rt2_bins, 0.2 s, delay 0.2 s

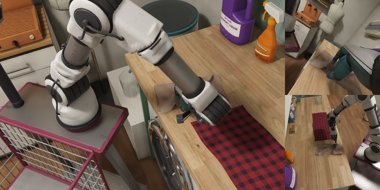R 378 -471 958, 26 26 -93, 71 60 37, 18, tips 15 24 124, 15 69 125, 7 44 74, -10 40 66. Camera -238 -686 1668, 61 35 -71, 40 -91 -11

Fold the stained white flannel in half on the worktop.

0 128 129 137 115 136 133 193 128 128 128 128 129 128 128 128 128 128 128 128
